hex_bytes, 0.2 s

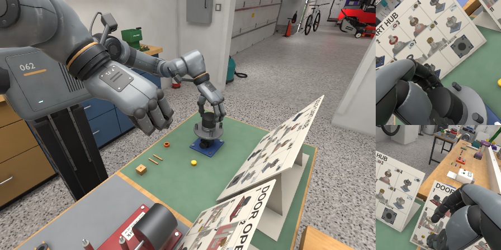R -63 210 308, 19 94 28, 83 0 -56, 9, tips 17 28 124, 25 64 125, 6 44 75, -13 40 66. L 85 406 634, 0 100 -1, -74 0 67, 49, tips 17 -13 123, 26 -78 125, 6 -79 125, -14 -43 56. Camera 554, 0 57 82, 100 0 0

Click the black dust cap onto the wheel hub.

804800801800800800E77800800800800800800800800800800800800802802827800800800A3F800800800800800800800800800800800800
